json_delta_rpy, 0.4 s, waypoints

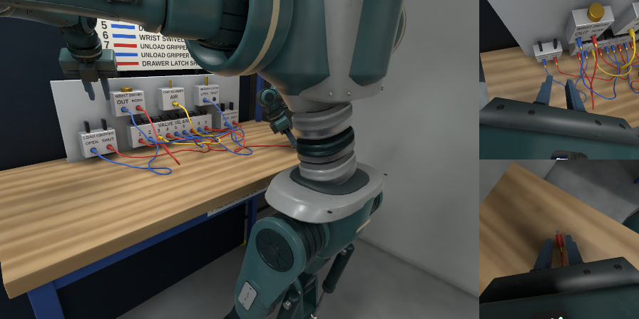R 289 -323 20, -40 -42 -82, -73 68 1, 26. L 488 285 228, 50 -24 -83, -43 -90 0, 26. Base. Camera -289 499 345, 68 -63 -38, -67 -74 3

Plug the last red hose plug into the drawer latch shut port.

{"right": {"position": {"x": 0.0, "y": -1.0, "z": -4.0}, "rotation": {"roll": 0.1, "pitch": -0.1, "yaw": 0.0}}, "left": {"position": {"x": 0.0, "y": -0.2, "z": 0.0}}, "base": {"forward": -0.1, "left": 0.0, "turn_left": 0.0}}
